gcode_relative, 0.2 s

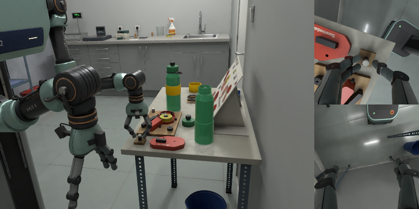R 544 -238 163, 0 0 -100, 0 100 0, 126, tips 0 -75 146, 12 74 147, -12 74 147. L 433 222 40, 0 0 -100, -91 -41 0, 25, tips 0 21 146, 12 -21 147, -12 -21 146. Base. Camera 884 -638 536, -36 86 -36, 93 37 -5

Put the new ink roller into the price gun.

T2 G91 G1 X0.0 Y0.0 Z0.0 A0.0 B0.0 C0.0 S23.1
T2 M100 (thumb) 0.0 -2.1 0.0
T2 M100 (index) 0.0 2.4 -0.5
T2 M100 (middle) 0.0 2.1 0.0
